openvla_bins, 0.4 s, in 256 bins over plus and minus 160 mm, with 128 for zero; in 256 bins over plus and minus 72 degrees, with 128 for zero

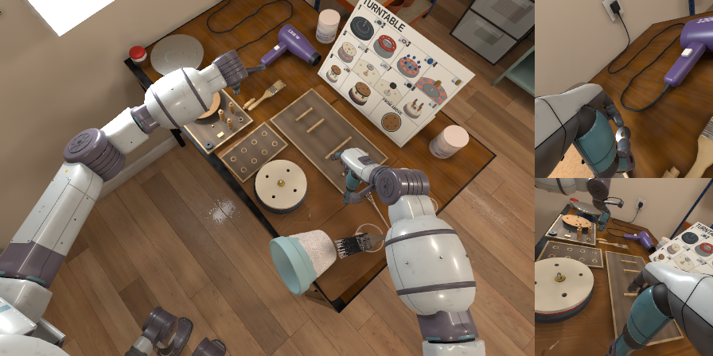R 220 -1 892, -16 37 91, -21 -92 34, 85, tips 21 -14 152, 21 130 153, 9 54 93. L -128 -348 1102, 1 34 94, 37 87 -32, 12, tips 24 -34 133, 26 -80 135, 8 -54 85. Base. Camera 1695, -1 -34 -94

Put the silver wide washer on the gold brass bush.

128 128 128 128 128 128 182 128 128 128 128 128 128 128 128 128 128 128 127 128 128 128 19 128 128 128 128 128 128 128 128 128 128 128 128
